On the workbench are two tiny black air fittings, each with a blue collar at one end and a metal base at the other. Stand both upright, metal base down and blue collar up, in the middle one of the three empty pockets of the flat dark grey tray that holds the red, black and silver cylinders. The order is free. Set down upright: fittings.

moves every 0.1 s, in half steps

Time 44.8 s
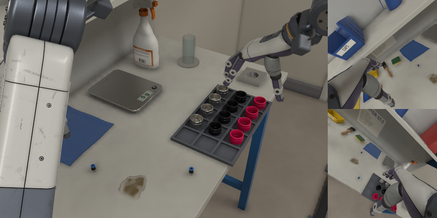C541 R547609393500600500416500555096t515488623i521606624m504606625r487607622l472604602e617624366 L450587346500600500584500445096t515512623i521394624m504394625r487393622l472396602e465589267

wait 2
Ri501500500r500489501l500498501
Ri502500500m501500500r500458494l502476507
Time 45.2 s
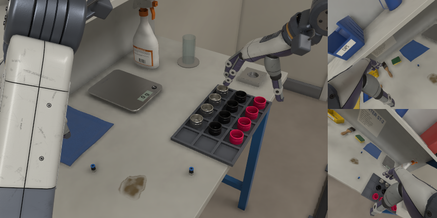C541 R547609393500600500416500555096t515488623i521606624m504606625r487604622l472604603e617624366 L450587346500600500584500445096t515512623i521394624m504394625r487393622l472396602e465589267

Ri502500500m502500500r502437467l506446496
Rr503450448l507440468
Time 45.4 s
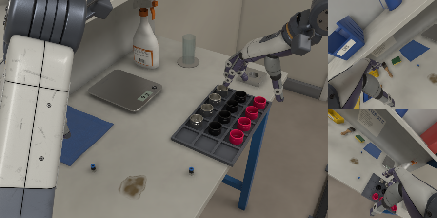C541 R547609393500600500416500555096t515488623i523605624m505606625r488561613l474575609e617624366 L450587346500600501584500445096t515512623i521394624m504394625r487393622l472396602e465589267

Rl505463455
Rl501490465
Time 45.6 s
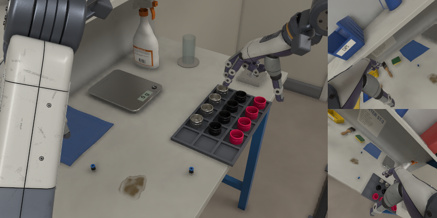C541 R547609393500600500416500555096t515488623i523606624m506606625r490539574l479538576e617624366 L450587346500600501584500445096t515512623i521394624m504394625r487393622l472396602e465589267

Rl500500486
Rt500501500i500499500m500499500r500501495l500501494
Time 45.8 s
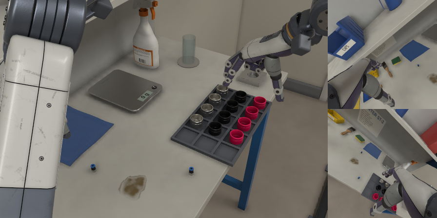C541 R547609393500600500416500555096t515488623i523606624m506606625r490539571l478538563e617624366 L450587346500600501584500445096t515512623i521394624m504394625r487393622l472396602e465589267

R493510499t500512501i500485501m500488500
R481526498500504500500e513500493
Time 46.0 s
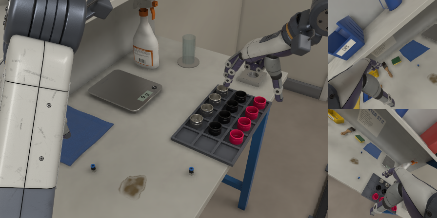C541 R547610393500600500416500555095t515491624i523600625m506603625r490540567l479539560e617624366 L450587346500600501584500445096t515512623i521394624m504394625r487393622l472396602e465589267

R464550497500506500500t500514501i501487500m500488500e516504490
R448568497500508500500t500512500i501489500m500488500e510510490
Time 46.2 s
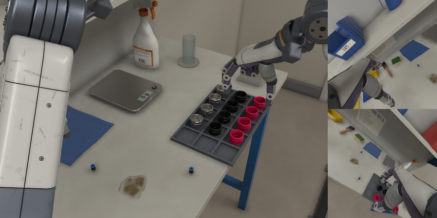C541 R544614393500600500418500557076t515500624i523590625m506594625r490540566l479539560e619624365 L450587346500600500584500445096t515512623i521394624m504394625r487393622l472396602e465590267

R438584497500510500500t500513500i500488500m500488500e503516492
R436590497500512500500t500512500i500488500m501488500
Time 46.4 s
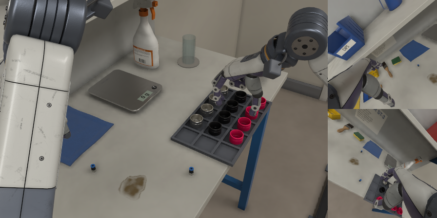C541 R538622392500600500420500559060t515509624i524582625m506586625r490540566l479539560e620625364 L450587346500600501584500445096t515512623i521394624m504394625r487393622l472396602e465589267

R435594495500512500500t500511500i500490500m501488500
R438594494502510501500t500509500i500495500m500495500e488518498
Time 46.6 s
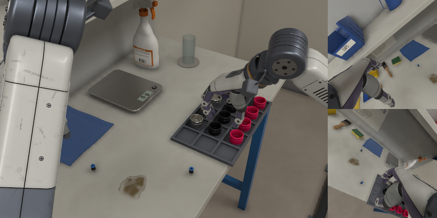C541 R531631392501600500422501563046t515516624i524575625m507578625r490540566l479539560e620626364 L450587346500600500584500445096t515512623i521394624m504394625r487393622l472396602e465589267

R441596494502510501500t500502500i500497500m500495500e482522501
R444596496500512503500t500503500m500497500e477530500
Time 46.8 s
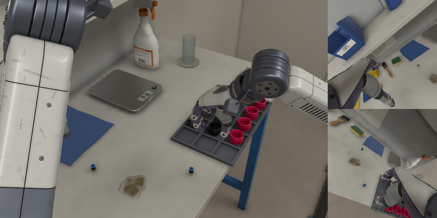C541 R525641391501600500424501565040t515520624i524573625m506576625r490540566l479539560e618628364 L450587346500600500584500445096t515512623i521394624m504394625r487393622l472396602e465589267

R452596500500512503500t500503499i500497499m500497499r500500499e478530498
R459596500502510501500t501512498i499493499m500493498r500500497l500500498e478540493
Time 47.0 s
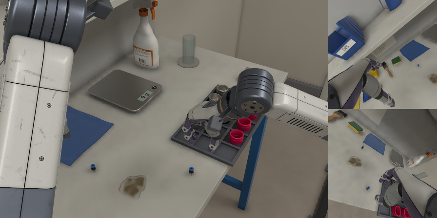C541 R520651391500600500427500568036t515521624i524572625m506573625r490540566l479539560e616631364 L450587346500600500584500445096t515512623i521394624m504394625r487393622l472396602e465589267

R472580500502508501500t500504500i500498500m500497500r500500499l500500499
R483562499t500497501i500503501m500501501r500500501l500500501
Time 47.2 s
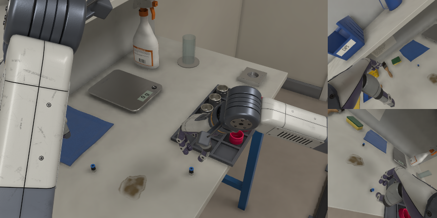C541 R517660391500600500429500570026t516527623i523568625m506569624r490540564l478539558e614635363 L450587346500600500584500445096t515512623i521394624m504394625r487393622l472396602e465589267

R491542498
R496528499
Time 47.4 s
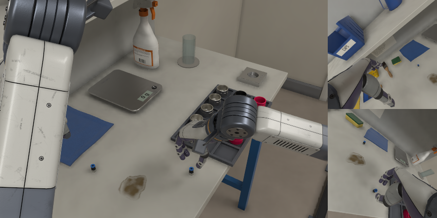C541 R516664391500600500430500571034t515523624i524572626m506572625r490540566l478539560e613637362 L450587346500600500584500445096t515512623i521394624m504394625r487393622l472396602e465589267

R499518502500500500500
R502512501
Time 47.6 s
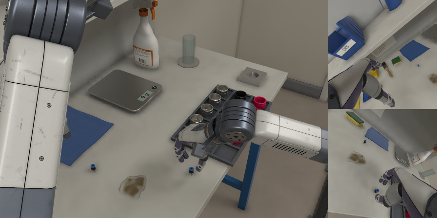C541 R515666391500600500430500571036t515521625i524572626m506572625r490540566l478539560e613638362 L450587346500600501584500445096t515512623i521394624m504394625r487393622l472396602e465589267

R500506500
hold
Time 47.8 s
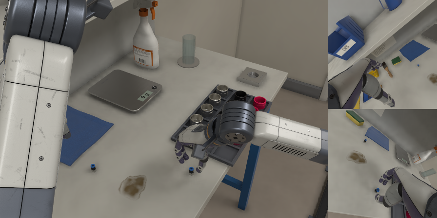C541 R516667391500600500430500571036t515521625i524573626m506572625r490540566l478539560e613639361 L450587346500600501584500445096t515512623i521394624m504394625r487393622l472396602e465589267

hold
hold
R503510502t500506500i500494500m500495500
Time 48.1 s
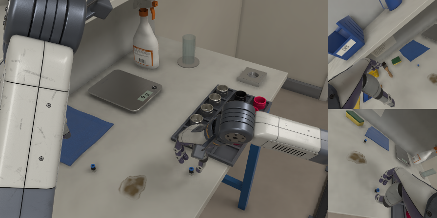C541 R515667391500600500430500571036t515521625i524573626m506572625r490540566l478539560e613639361 L450587346500600501584500445096t515512623i521394624m504394625r487393622l472396602e465589267

R503522505
R502528504t500506500i500494500m500495500
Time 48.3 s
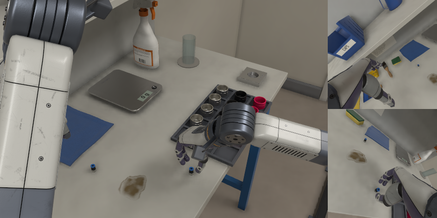C541 R516669392500600500430500571028t515525625i524568626m506569625r490540566l478539560e614639361 L450587346500600501584500445096t515512623i521394624m504394625r487393622l472396602e465589267

R502528501t500503499i500498499m500498499l501500499
R501522498t500507498i500496499m500496499r500501498l501500498
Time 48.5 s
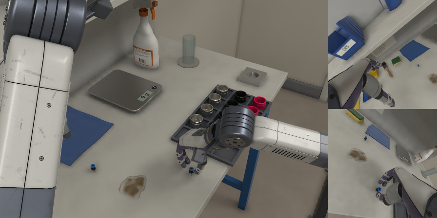C541 R516672392500600500430500571023t515528624i524566625m506567625r490540566l479539560e614640360 L450587346500600501584500445096t515512623i521394624m504394625r487393622l472396602e465589267

R500516500t500502500i500498500m500499500r500500499l500500499
R500508500t500504499i500497499m500498499r500500498l500500499
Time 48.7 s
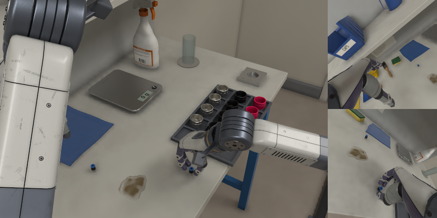C541 R516673392500600500430500571018t515531623i524564625m506565625r490540565l479539559e614641359 L450587346500600501584500445096t515512623i521394624m504394625r487393622l472396602e465589267

R500506500t500504499i500497499m500498499r500500497l500500497
Rt500498501i500501501m500500501r500500501l500500501
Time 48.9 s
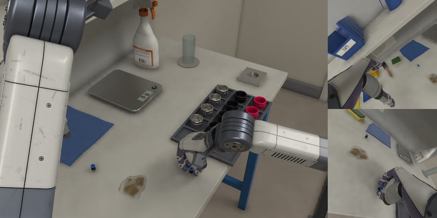C541 R516674392500600500430500571015t515533623i524562624m506564624r490540564l479539558e614641359 L450587346500600501584500445096t515512623i521394624m504394625r487393622l472396602e465589267

Ri500503501
Rt500501501i500497501m500497501
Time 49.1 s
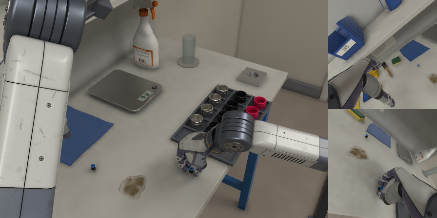C541 R516674392500600500430500571018t515531624i524564625m506565625r490540565l479539559e614641359 L450587346500600501584500445096t515512623i521394624m504394625r487393622l472396602e465589267

Rt500504500i500495500m500495500
Rt500505500i500495500m500494500
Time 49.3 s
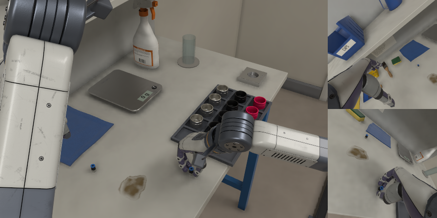C541 R516674392500600500430500571013t515533624i524561626m506562625r490540566l479539559e614641359 L450587346500600501584500445096t515512623i521394624m504394625r487393622l472396602e465589267

Rt500504500i500494500m500495500
Rt500504500i500495500m500495500
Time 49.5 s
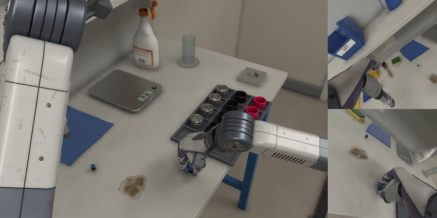C541 R516674392500600500430500571008t515535624i524558626m506558626r490540566l478539559e614641359 L450587346500600501584500445096t515512623i521394624m504394625r487393622l472396602e465589267

Rt500504500i500494500m500494500
R500498500t500501499i500498499m500499499
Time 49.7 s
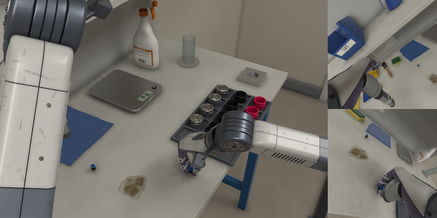C541 R516674392500600500430500571005t515536625i524556626m507556626r490540566l478539559e614641359 L450587346500600501584500445096t515512623i521394624m504394625r487393622l472396602e465589267

R500494500t500506498i499497498m500498498r500500499l500500499
R500488500t501509497i499497498m499498498r500500497l501500497
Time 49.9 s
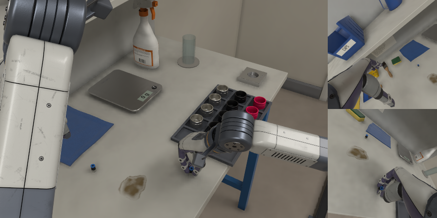C541 R516674392500600500430500571005t515536624i524555625m507556625r490540565l478539559e614641359 L450587346500600501584500445096t515512623i521394624m504394625r487393622l472396602e465589267

R500478500t501508498
R500470500m500496499r500500497l501501497
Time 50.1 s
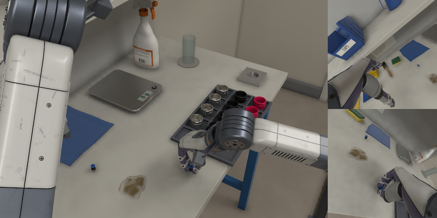C541 R516672392500600500430500571003t515537624i524555625m506556625r490540563l479539557e614640360 L450587346500600500584500445096t515512623i521394624m504394625r487393622l472396602e465589267

R500468500r500500497l500500498
R498472499i499496499l500500498
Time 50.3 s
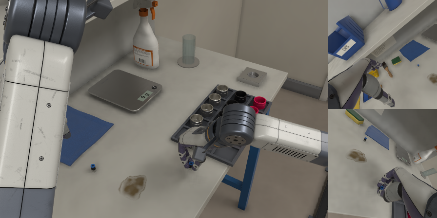C541 R516668392500600500430500571003t515537624i524555625m506556626r490540562l479540556e614639361 L450587346500600501584500445096t515512623i521394624m504394625r487393622l472396602e465589267

R500482500r500500497l500500498
R500492500
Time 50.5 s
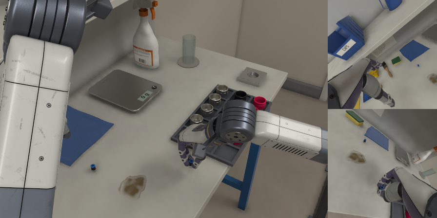C541 R516666392500600500430500571003t515537624i524555626m507556626r490540560l479540554e614638361 L450587346500600501584500445096t515512623i521394624m504394625r487393622l472396602e465589267

hold
Rr499501499l500501499
hold
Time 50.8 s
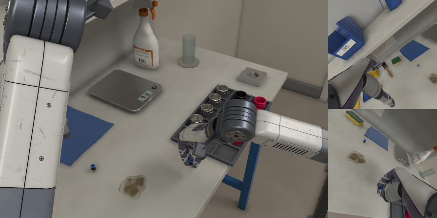C541 R516666392500600500430500571003t515537624i524555626m507556626r490540559l478540553e614638361 L450587346500600501584500445096t515512623i521394624m504394625r487393622l472396602e465589267

R504496508
R510486523m499497498r500501499l500501499
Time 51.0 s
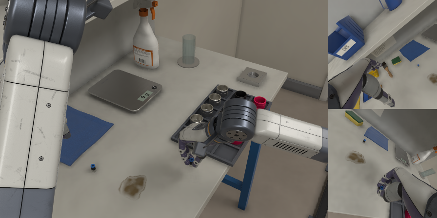C541 R516666393500600500430500571003t515537624i524555626m507556626r490541558l478541553e614638361 L450587346500600501584500445096t515512623i521394624m504394625r487393622l472396602e465589267

R520480546
R529478566
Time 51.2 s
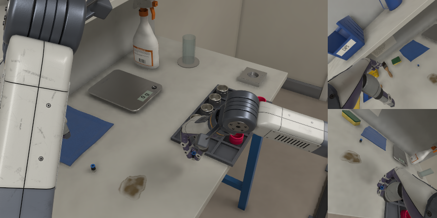C541 R519663398500600500430500571003t515537624i524555626m506556625r490541558l478542552e615636362 L450587346500600501584500445096t515512623i521394624m504394625r487393622l472396602e465589267

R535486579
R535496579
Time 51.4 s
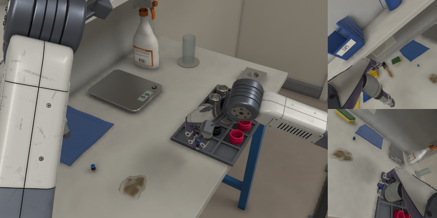C541 R522662406500600500430500571003t515537624i524555626m506556625r490541557l478542552e616633363 L450587346500600501584500445096t515512623i521394624m504394625r487393622l472396602e465589267

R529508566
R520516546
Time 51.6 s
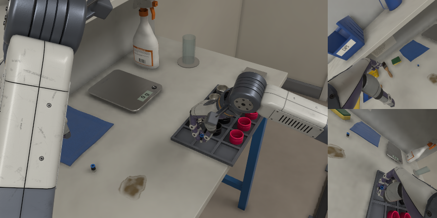C541 R525663412500600500429500571003t515537624i524555626m506556625r490541557l478542552e617632363 L450587346500600501584500445096t515512623i521394624m504394625r487393622l472396602e465589267

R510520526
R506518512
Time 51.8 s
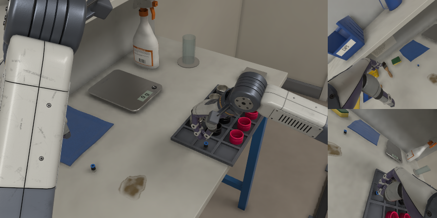C541 R526665414500600500430500571000t516542623i523553625m506553624r490541557l478542552e617633363 L450587346500600501584500445096t515512623i521394624m504394625r487393622l472396602e465589267

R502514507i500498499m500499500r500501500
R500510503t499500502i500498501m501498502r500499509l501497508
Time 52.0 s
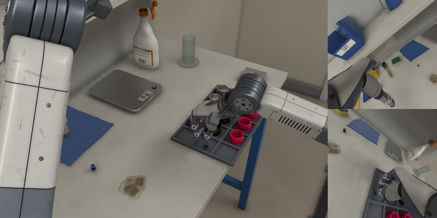C541 R526666415500600500429500571000t516542623i524552625m506553624r490542558l478541552e617633362 L450587346500600501584500445096t515512623i521394624m504394625r487393622l472396602e465589267

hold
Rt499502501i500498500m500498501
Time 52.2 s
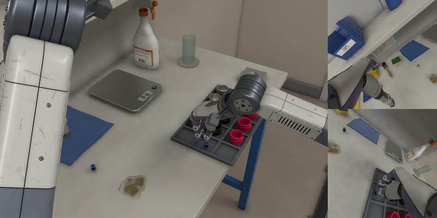C541 R526667415500600500430500571000t515541625i524552626m507552626r490540565l479539559e617634362 L450587346500600500584500445096t515512623i521394624m504394625r487393622l472396602e465589267

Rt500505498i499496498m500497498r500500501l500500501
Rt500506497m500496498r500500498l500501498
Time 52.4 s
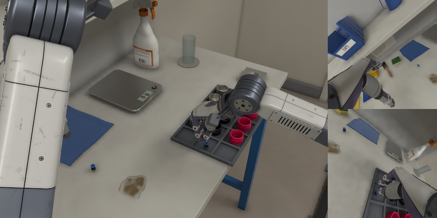C541 R526667415500600500430500571000t515542625i524551625m506551625r490540566l479539560e617634362 L450587346500600501584500445096t515512623i521394624m504394625r487393622l472396602e465589267

Rt501507497i499496499r500500497l501500497
R501500498t501508498l501500498
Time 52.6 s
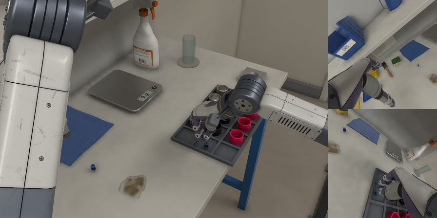C541 R526667415500600500430500571000t515542624i524551626m507550625r490540564l479539558e617634362 L450587346500600501584500445096t515512623i521394624m504394625r487393622l472396602e465589267

R507500498t500502499i500501500m500502499
R512500497t500491500i501511501m500511500r500500502l500500501
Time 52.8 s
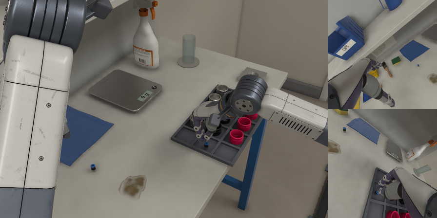C541 R527667415500600500430500571000t515542624i524552626m507552625r490540563l479539557e617634362 L450587346500600501584500445096t515512623i521394624m504394625r487393622l472396602e465589267

R514500496t500484500i501516500m500515500l500500502
R510500497t500484501i500515500m500514501r500500502
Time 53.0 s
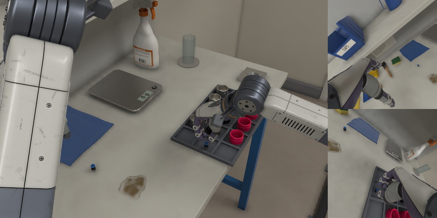C541 R528667414500600500430500571016t515532624i524563626m507563625r490540565l479539559e618634361 L450587346500600501584500445096t515512623i521394624m504394625r487393622l472396602e465589267

R504500498t500490500
Rr500500501
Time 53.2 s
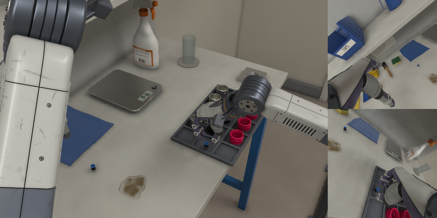C541 R528667414500600500430500571027t515526624i524568626m507568626r490540566l479539559e619634361 L450587346500600501584500445096t515512623i521394624m504394625r487393622l472396602e465589267

hold
hold
hold
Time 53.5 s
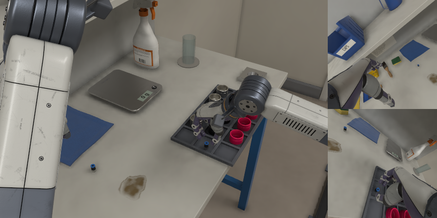C541 R528667414500600500430500571028t515525624i524568626m507568626r490540566l479539559e619634361 L450587346500600501584500445096t515512623i521394624m504394625r487393622l472396602e465589267

R500508500t500503500i500497499m499498499
R500518500t500507499i499495499m499496499r500500498l500501498
